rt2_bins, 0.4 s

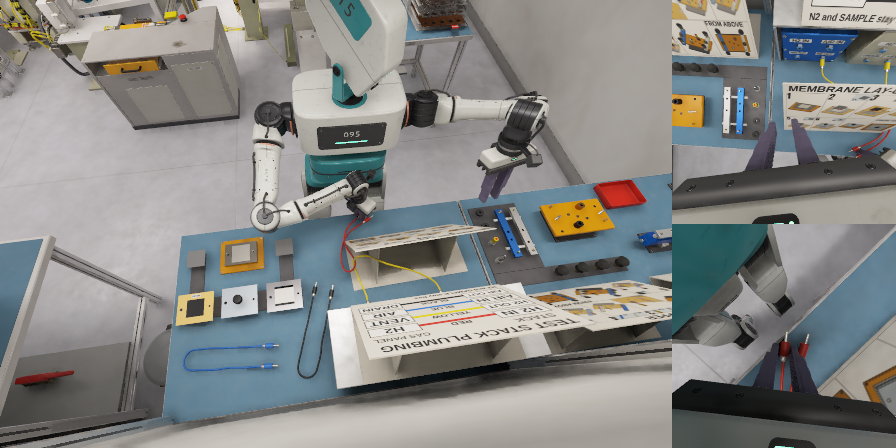R 221 36 14, -9 10 -99, 76 64 0, 21. L 355 381 309, 20 5 -98, 24 -97 0, 28. Base. Camera 795 -100 1060, -46 3 -89, 9 100 -1

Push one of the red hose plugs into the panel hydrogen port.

0 129 125 133 128 128 128 254 128 128 128 128 128 128 198 128 128 128
